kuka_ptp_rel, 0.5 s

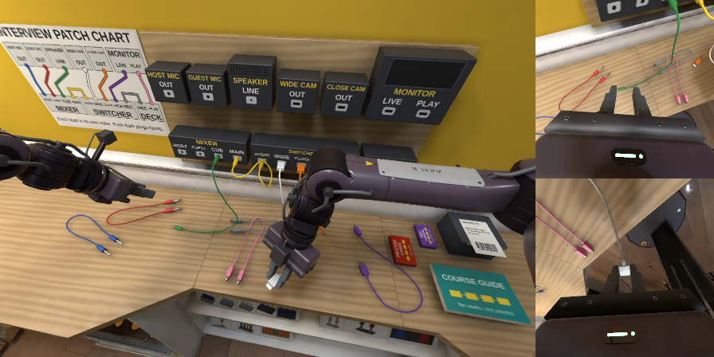R joints 85 36 -94 113 -71 13 36, 354 -31 135, -26 31 -91, -76 -66 0, 19. L joints 80 77 -75 108 -61 1 87, 550 294 226, 47 -33 -82, -57 -82 0, 28. Torso joints 745. Base. Head -2 44. Camera 138 -2 659, 72 -3 -70, -4 -100 0

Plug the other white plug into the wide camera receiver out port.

R: PTP_REL {A1 2.15, A2 0.98, A3 7.54, A4 4.37, A5 -0.97, A6 -1.85, A7 23.50}
R: GRIP(0.0)
